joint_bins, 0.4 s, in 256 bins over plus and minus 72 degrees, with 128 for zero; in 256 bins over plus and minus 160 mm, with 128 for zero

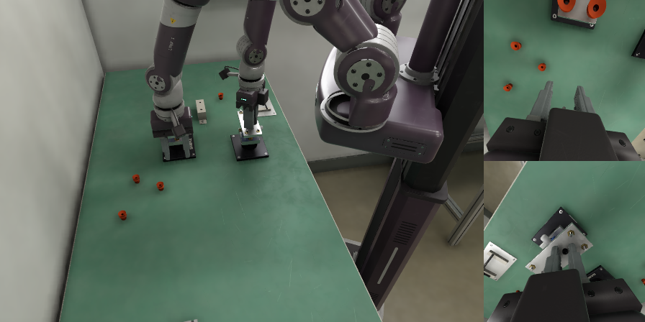R joints -37 34 33 100 0 12 -138, 332 17 933, 0 0 -100, 8 100 0, 17. L joints 4 44 20 94 0 22 -64, 465 219 947, 0 0 -100, -86 -51 0, 40. Torso joints 832. Base. Camera 74 808 1554, 25 -69 -68, -94 -34 -1

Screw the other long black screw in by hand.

128 128 128 128 128 128 128 0 128 128 128 128 128 128 128 108 128 128 128 128
